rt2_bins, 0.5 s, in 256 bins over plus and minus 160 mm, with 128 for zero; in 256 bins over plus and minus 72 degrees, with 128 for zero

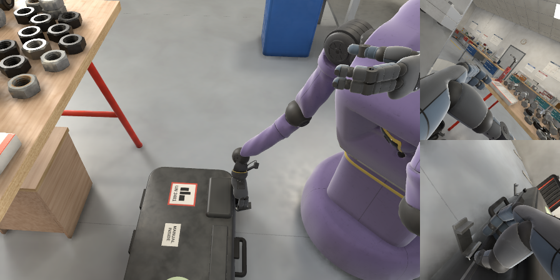R 426 -383 146, 13 -12 -98, 55 84 -3, 28, tips 19 17 106, 26 60 107, 7 60 107. L 550 -97 1021, 36 -92 -15, -93 -35 -10, 83, tips 17 11 104, 26 -92 107, 7 -92 107. Camera 982 74 1296, -44 -51 -74, -75 66 0

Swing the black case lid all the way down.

0 128 128 126 128 128 127 214 127 126 129 128 129 129 128 128 128 128 128 128 128 128 128 0 128 128 128 128 128 128 128 128 128
